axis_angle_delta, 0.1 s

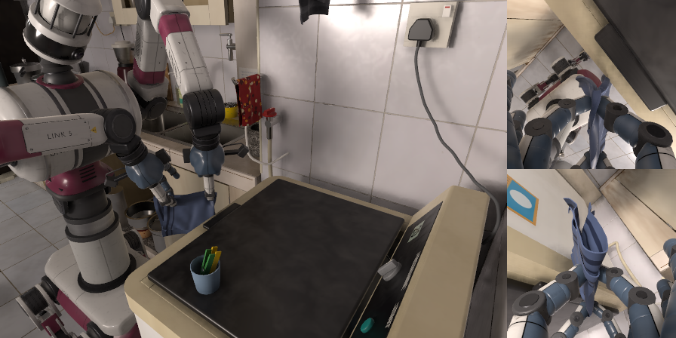R 414 49 44, 7 42 -91, -80 57 20, 0, tips 0 -11 146, 23 78 145, 0 6 148, -23 78 145. L 475 123 45, -17 13 -98, 69 -69 -21, 0, tips 0 11 144, 23 -80 144, 0 -5 146, -23 -78 145. Camera 988 -352 459, -55 70 -46, 80 60 -3

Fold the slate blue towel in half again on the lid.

right position: 2.3 0.3 -0.1; rotation: 0.07 0.36 0.93 0.5; gripper: 0.0; thumb: 0.0 1.8 -0.9; index: 0.0 -0.1 0.0; middle: 0.0 -2.8 -1.6; ring: 0.0 0.0 0.0
left position: 2.3 0.2 -0.2; rotation: 0.07 -0.99 0.08 0.1; thumb: 0.0 -3.2 -1.9; index: 0.0 0.0 0.0; middle: 0.0 4.3 -3.6; ring: 0.0 0.0 0.0
